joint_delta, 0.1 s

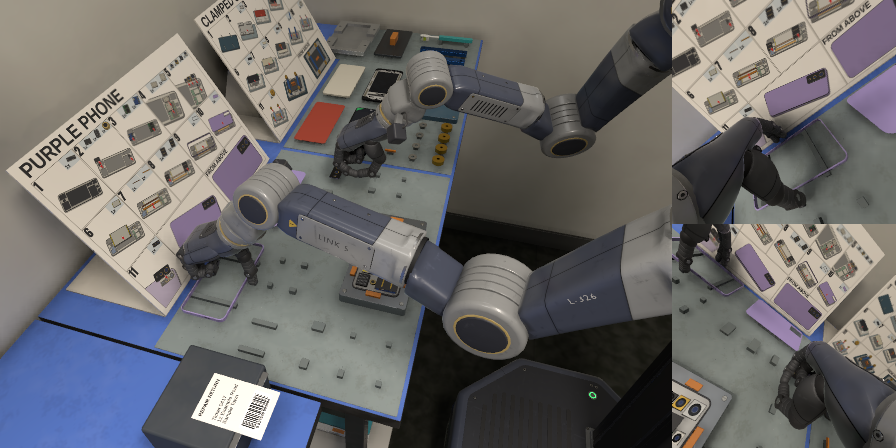R joints 33 29 -54 96 9 -79 25, 538 -151 50, -1 0 -100, 100 1 -1, 0, tips 18 39 106, 20 50 107, 6 44 65, -10 42 57, -22 41 52. L joints -8 47 -2 49 -6 -60 12, 692 114 23, 0 0 -100, -100 -1 0, 86, tips 15 4 124, 24 -97 126, 6 -97 125, -10 -40 66, -21 -39 60. Torso joints 581. Base. Camera 346 537 636, 23 -67 -71, -95 -30 -3

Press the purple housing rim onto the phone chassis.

Rt500503498i500498498m500500500r500500500l500500500 L500499500492500510501501t500500500i500501500m500500500r500500500l500500500 B500500500
